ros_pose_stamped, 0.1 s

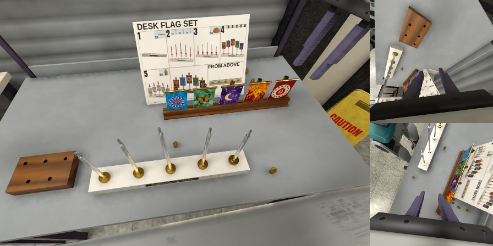R 432 -364 289, -4 19 -98, 98 20 0, 45. L 462 411 262, 42 -53 -74, 78 62 0, 51. Base. Head -10 55. Camera 141 -12 551, 56 -10 -82, -17 -99 0
right_pose: {position: {x: 0.4323, y: -0.3643, z: 0.2887}, orientation: {x: -0.628, y: -0.772, z: -0.060, w: 0.077}}
right_gripper: {position: 0.0454}
left_pose: {position: {x: 0.4616, y: 0.4112, z: 0.2625}, orientation: {x: 0.405, y: 0.841, z: -0.157, w: 0.323}}
left_gripper: {position: 0.0508}
base: {forward: 0.0000, left: 0.0000, turn_left: 0.000}
head: {pan: -0.172, tilt: 0.960}

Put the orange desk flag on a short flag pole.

right_pose: {position: {x: 0.4719, y: -0.3625, z: 0.2668}, orientation: {x: -0.658, y: -0.743, z: -0.082, w: 0.090}}
left_pose: {position: {x: 0.4615, y: 0.4112, z: 0.2628}, orientation: {x: 0.405, y: 0.841, z: -0.158, w: 0.323}}
base: {forward: -0.0001, left: 0.0000, turn_left: 0.000}
